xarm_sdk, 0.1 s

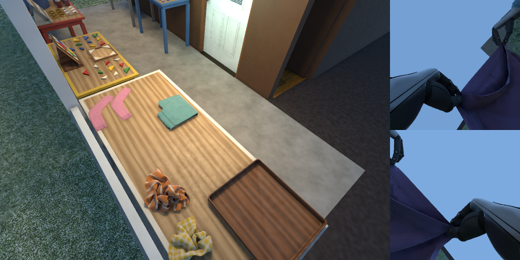R 548 -161 1433, 61 22 -76, 71 27 65, 0, tips 14 39 125, 22 49 125, 3 48 126. L 545 168 1433, 54 -36 -76, -63 43 -65, 0, tips 18 -43 123, 21 -57 126, 5 -52 124. Base. Camera -145 651 1970, -48 42 -77, 62 78 4
right.set_servo_cartesian([547.8, -161.0, 1433.1, 139.7, 0.3, 110.3])
right.set_gripper_position(0)
right.move_thumb(14.3, 38.8, 124.8)
right.move_index(21.6, 49.1, 125.3)
right.move_middle(2.9, 47.7, 125.7)
left.set_servo_cartesian([544.8, 168.4, 1432.8, -139.7, 0.1, -124.0])
left.set_gripper_position(0)
left.move_thumb(17.7, -42.9, 122.6)
left.move_index(21.2, -56.5, 126.4)
left.move_middle(5.3, -52.3, 124.4)
base.move(0.0, 0.0, 0.0)

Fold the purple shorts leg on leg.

right.set_servo_cartesian([549.7, -161.5, 1432.3, 139.8, 0.3, 110.3])
right.move_thumb(20.2, 78.9, 103.1)
right.move_index(17.6, 22.8, 110.8)
right.move_middle(5.9, 33.9, 117.3)
left.set_servo_cartesian([547.2, 169.1, 1431.8, -139.8, 0.1, -123.9])
left.move_thumb(20.5, -74.3, 104.9)
left.move_index(19.1, -28.8, 112.1)
left.move_middle(5.2, -42.9, 119.0)
base.move(14.9, -0.2, 1.1)
